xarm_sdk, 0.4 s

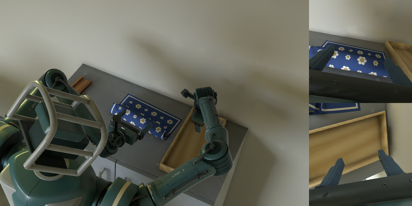R 618 -271 113, 32 1 -95, 95 -1 32, 76. L 528 -33 80, 98 -9 -17, -9 -100 -1, 110. Base. Camera -602 -533 1483, 64 25 -73, 43 -90 7
right.set_servo_cartesian([618.2, -271.2, 113.1, 161.4, -0.6, 89.5])
right.set_gripper_position(584)
left.set_servo_cartesian([528.1, -32.6, 80.1, -175.4, -80.2, -9.7])
left.set_gripper_position(850)
base.move(0.0, 0.0, 0.0)

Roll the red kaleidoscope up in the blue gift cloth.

right.set_servo_cartesian([618.2, -271.2, 113.0, 161.4, -0.6, 89.5])
left.set_servo_cartesian([539.7, -33.7, 78.0, -175.2, -80.3, -10.0])
base.move(-0.1, 0.2, 0.0)
